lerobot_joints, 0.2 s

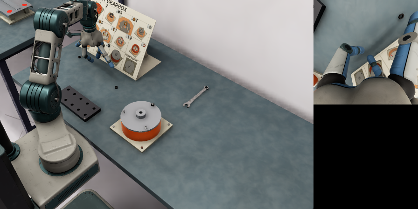R joints -67 40 33 84 1 64 25, 521 351 943, -1 -1 -100, 100 1 -1, 17, tips 0 -18 157, 124 0 138, 0 18 157, -124 0 138. Torso joints 589. Base. Camera -242 -740 1966, 52 46 -72, 67 -74 0
{"j1.pos": -66.8, "j2.pos": 39.7, "j3.pos": 33.0, "j4.pos": 83.8, "j5.pos": 1.0, "j6.pos": 63.7, "j7.pos": 25.4, "grip.pos": 11, "thumb_x.pos": 0.0, "thumb_y.pos": -17.7, "thumb_z.pos": 157.2, "index_x.pos": 124.2, "index_y.pos": 0.0, "index_z.pos": 138.0, "middle_x.pos": 0.0, "middle_y.pos": 18.3, "middle_z.pos": 157.2, "ring_x.pos": -124.0, "ring_y.pos": 0.0, "ring_z.pos": 138.1, "t1.pos": 589.3, "forward.pos": 0.0, "left.pos": 0.0, "turn_left.pos": 0.0}

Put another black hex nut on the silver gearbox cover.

{"j1.pos": -65.4, "j2.pos": 32.3, "j3.pos": 41.2, "j4.pos": 71.7, "j5.pos": 0.1, "j6.pos": 67.2, "j7.pos": 36.7, "grip.pos": 11, "thumb_x.pos": 0.0, "thumb_y.pos": -17.9, "thumb_z.pos": 157.4, "index_x.pos": 124.4, "index_y.pos": 0.0, "index_z.pos": 138.4, "middle_x.pos": 0.0, "middle_y.pos": 17.7, "middle_z.pos": 157.2, "ring_x.pos": -123.3, "ring_y.pos": 0.0, "ring_z.pos": 138.5, "t1.pos": 589.3, "forward.pos": 0.1, "left.pos": 0.0, "turn_left.pos": 0.0}
